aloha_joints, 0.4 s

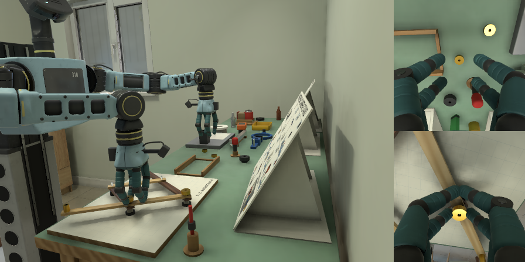R joints 78 61 -87 109 -98 85 -46, 451 -254 45, 0 0 -100, 8 -100 0, 0, tips 19 -5 130, 19 6 130, -19 16 131, -19 -17 131. L joints 78 47 -74 85 -99 96 114, 536 260 92, -1 0 -100, 21 98 0, 36, tips 19 26 131, 19 -26 131, -19 -26 131, -19 26 131. Torso joints 629. Base. Camera 743 -838 326, -22 96 -20, 98 21 -5
[1.355, 0.819, -1.300, 1.482, -1.726, 1.670, 1.992, 0.32, 0.019, 0.026, 0.131, 0.019, -0.026, 0.131, -0.019, -0.026, 0.131, -0.019, 0.026, 0.131, 1.367, 1.060, -1.513, 1.901, -1.707, 1.485, -0.811, 0.00, 0.019, -0.005, 0.130, 0.019, 0.006, 0.130, -0.019, 0.016, 0.131, -0.019, -0.017, 0.131, 0.629, 0.000, 0.000, 0.000]

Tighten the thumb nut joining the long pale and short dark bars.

[1.355, 0.819, -1.300, 1.482, -1.727, 1.670, 1.992, 0.32, 0.019, 0.026, 0.131, 0.019, -0.025, 0.131, -0.019, -0.025, 0.131, -0.019, 0.026, 0.132, 1.353, 1.075, -1.495, 1.899, -1.711, 1.494, -0.462, 0.00, 0.019, 0.005, 0.125, 0.019, -0.010, 0.121, -0.019, -0.002, 0.123, -0.019, 0.002, 0.123, 0.629, 0.000, 0.000, 0.000]
